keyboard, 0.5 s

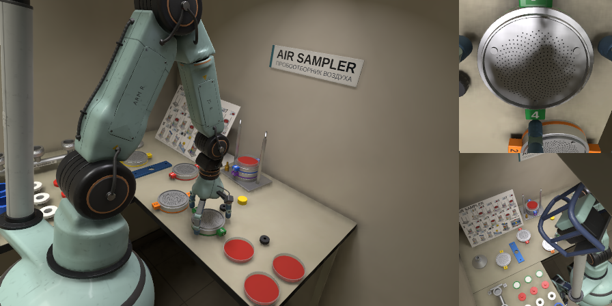R -17 560 691, 0 100 0, -97 0 -23, 126, tips 0 -71 147, 61 35 147, -62 35 147. Base. Camera 586, 4 43 90, 99 -10 0

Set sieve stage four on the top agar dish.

> f6 x14 thumb 0 10 0 index -8 -5 0 middle 7 -5 0
